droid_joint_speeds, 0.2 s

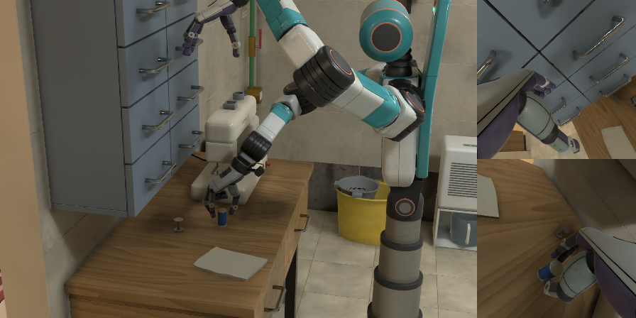R joints 76 22 -98 98 -144 60 -113, 523 61 44, 0 0 -100, 90 43 0, 40, tips 15 20 122, 24 74 123, 6 75 123, -9 31 79, -18 32 70. L joints 138 56 -88 94 95 -98 38, 483 278 570, 0 0 -100, -100 0 0, 93, tips 15 10 122, 21 -103 119, 4 -105 123, -13 -106 119, -28 -102 98. Torso joints 399. Camera 34 1845 905, 22 -91 -35, -97 -24 0

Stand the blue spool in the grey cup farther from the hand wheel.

[0.00, 0.00, 0.00, 0.00, 0.00, 0.00, 0.00, 0.78, 0.000, 0.032, 0.000, 0.000, -0.034, 0.000, 0.000, -0.038, 0.000, 0.000, 0.000, 0.000, 0.000, 0.000, 0.000, 0.00, 0.00, 0.00, 0.00, 0.00, 0.00, 0.00, 0.00, 0.000, 0.000, 0.000, 0.000, 0.000, 0.000, 0.000, 0.000, 0.000, 0.000, 0.000, 0.000, 0.000, 0.000, 0.000, 0.000]
